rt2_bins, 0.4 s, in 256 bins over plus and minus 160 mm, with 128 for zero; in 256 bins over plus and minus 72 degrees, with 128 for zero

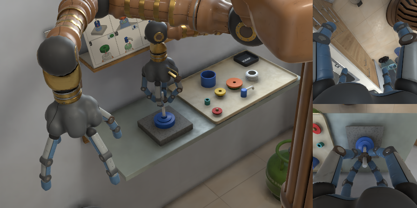R 447 434 146, 0 0 -100, 38 93 0, 36, tips 0 -28 178, 27 0 178, 0 28 178, -28 0 178. L -64 729 400, 0 0 -100, 57 -82 0, 195, tips 0 110 179, 110 0 179, 0 -110 179, -110 0 179. Camera -844 660 1107, 79 -12 -60, -21 -97 -8

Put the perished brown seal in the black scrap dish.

0 128 127 169 128 128 128 227 128 128 128 128 128 128 128 128 128 128 128 128 128 128 128 128 128 128 0 128 128 128 128 128 128 128 128 128 128 128 128
